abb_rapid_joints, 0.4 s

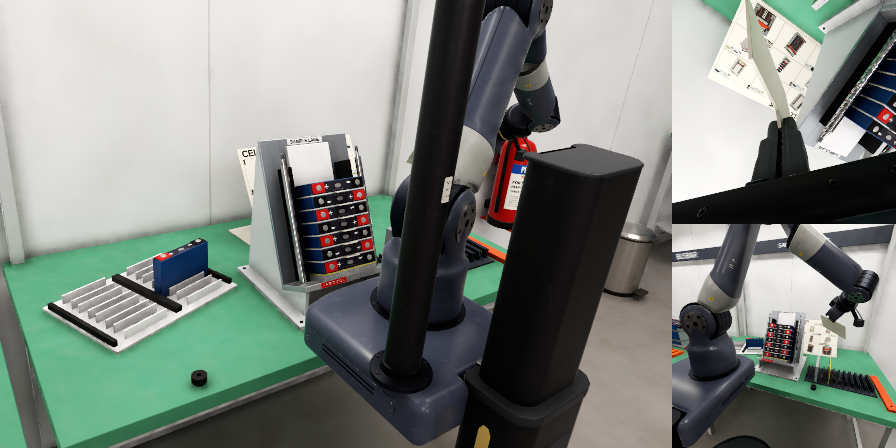R joints 74 36 86 62 74 19, 366 -390 373, 82 23 -53, -54 62 -57, 2. Torso joints 589. Base. Camera -484 636 704, 71 -58 -40, -60 -80 8
MoveAbsJ [74.3,36.1,86.3,62.5,73.6,19.2], vmax, fine, tool0;
g_MoveTo 1.8;
Set_torso [589.3];
Set_base [0.0,0.0,0.0];

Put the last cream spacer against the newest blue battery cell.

MoveAbsJ [73.3,27.5,100.5,65.5,78.4,-0.9], vmax, fine, tool0;
g_MoveTo 0.0;
